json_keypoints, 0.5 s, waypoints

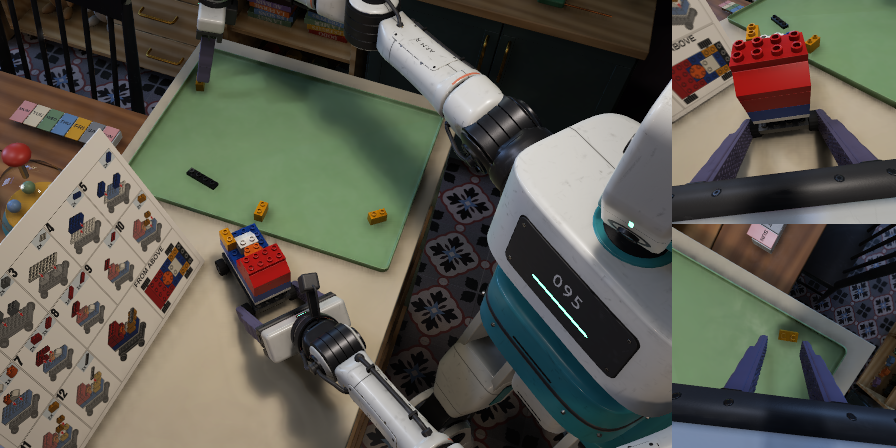R 242 -841 64, 16 -8 -98, -49 -87 -1, 48. L 372 -330 20, -1 -77 -64, -100 1 0, 89. Base. Camera 658 230 1110, -34 -48 -81, -85 52 5
{"right": {"points": [222.2, -830.9, 182.3, 258.1, -811.3, 64.6, 225.0, -870.1, 64.0]}, "left": {"points": [373.2, -238.3, 97.0, 317.4, -329.4, 19.7, 426.8, -330.8, 19.8]}, "base": [0.0, 0.0, 0.000]}

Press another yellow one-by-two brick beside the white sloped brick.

{"right": {"points": [220.7, -836.6, 183.9, 256.8, -818.2, 66.0, 223.4, -876.9, 66.0]}, "left": {"points": [372.6, -238.8, 97.7, 322.2, -330.1, 20.2, 421.9, -330.9, 20.4]}, "base": [-0.7, 0.0, 0.000]}
